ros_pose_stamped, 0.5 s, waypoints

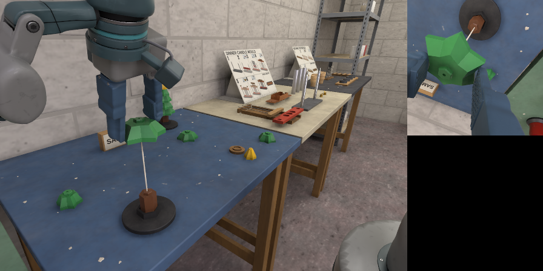R 418 330 992, 41 -3 -91, -24 96 -13, 58. Camera 66 435 1125, 73 -56 -38, -61 -79 1
pose: {position: {x: 0.4181, y: 0.3298, z: 0.9924}, orientation: {x: -0.130, y: 0.970, z: -0.040, w: 0.204}}
gripper: {position: 0.0577}

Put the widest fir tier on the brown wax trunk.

pose: {position: {x: 0.4174, y: 0.3313, z: 0.9040}, orientation: {x: -0.130, y: 0.969, z: -0.040, w: 0.204}}
gripper: {position: 0.0533}
